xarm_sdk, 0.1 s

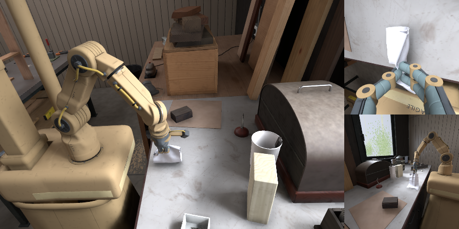R 336 29 134, 0 43 -90, -1 -90 -43, 0, tips 0 -6 123, 10 3 124, -10 4 124. Camera 436 -550 644, -9 84 -54, 99 5 -9
arm.set_servo_cartesian([335.6, 29.5, 134.0, -154.6, 0.2, -0.4])
arm.set_gripper_position(0)
arm.move_thumb(0.0, -6.1, 122.7)
arm.move_index(9.7, 3.0, 123.7)
arm.move_middle(-9.7, 3.7, 123.7)

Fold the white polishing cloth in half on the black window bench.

arm.set_servo_cartesian([336.2, 0.4, 104.8, -149.3, 0.2, -0.1])
arm.move_thumb(0.0, 0.4, 120.1)
arm.move_index(9.7, -2.6, 121.2)
arm.move_middle(-9.7, -2.2, 121.2)
